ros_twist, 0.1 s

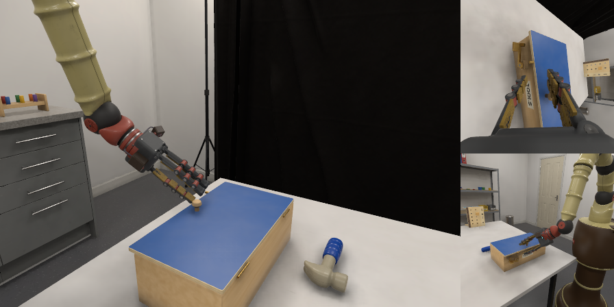R 573 301 898, 72 -28 -64, 43 -55 72, 48. Camera 490 -339 1205, 26 92 -31, 96 -26 2

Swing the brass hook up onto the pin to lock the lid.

twist: {linear: {x: -0.035, y: 0.068, z: -0.004}, angular: {x: 0.50, y: -0.18, z: -0.38}}
gripper: {position: 0.008}
